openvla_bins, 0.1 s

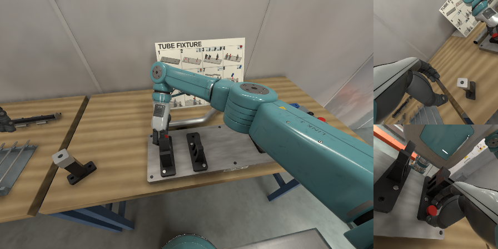R -84 47 531, -1 67 75, -23 72 -65, 29, tips 14 25 124, 22 70 126, 4 69 125. L -409 29 296, 0 66 75, 0 75 -66, 47, tips 15 -16 125, 24 -77 126, 6 -78 125. Base. Camera 1338, 0 -67 -75

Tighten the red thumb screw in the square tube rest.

128 127 128 128 130 129 60 128 126 128 128 127 128 128 127 128 128 128 128 128 128 128 126 128 128 128 128 128 128 128 128 128 128 128 128
